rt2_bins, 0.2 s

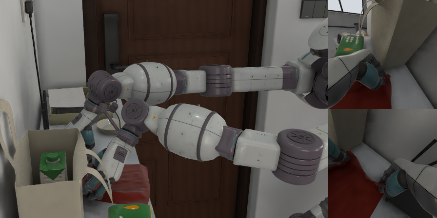R 1047 105 979, -13 3 -99, 98 16 -13, 0, tips 20 51 152, 31 65 155, 5 64 153. L 1041 276 989, 60 -20 -77, -7 -98 20, 0, tips 21 -49 152, 29 -67 154, 6 -64 153. Camera 1044 1404 1679, -18 -91 -37, -98 19 1

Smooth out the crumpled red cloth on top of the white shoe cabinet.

0 129 128 130 128 126 128 213 128 119 129 127 135 127 129 134 128 128 127 130 128 129 128 214 127 135 130 128 123 129 128 123 128
